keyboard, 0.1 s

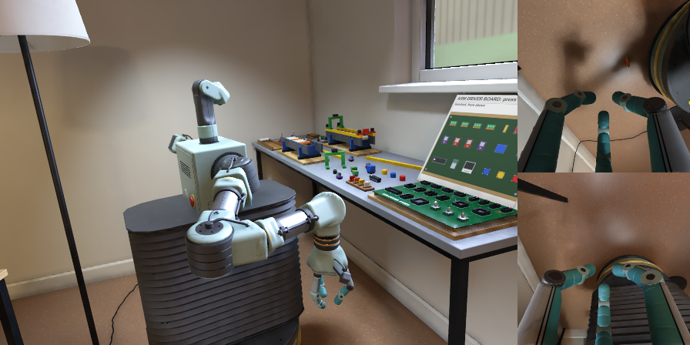R 121 531 784, -2 100 7, -97 -3 26, 30, tips 0 -23 147, 20 12 147, -20 12 147. L -149 613 1692, 6 100 -1, 30 -3 -95, 28, tips 0 23 146, 19 -11 146, -19 -11 146. Base. Camera 1093, -2 24 97, 100 10 0

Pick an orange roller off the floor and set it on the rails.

L> d10 f21 s6 e1
